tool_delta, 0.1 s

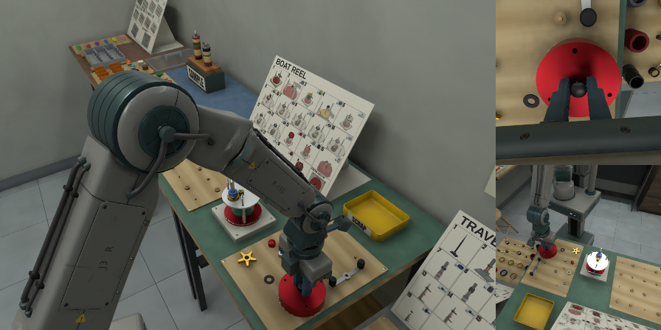R 78 692 480, -1 100 0, 52 0 -86, 19. Camera 731, -3 61 79, 100 5 0

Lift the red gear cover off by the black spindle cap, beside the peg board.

R500500500500500500515
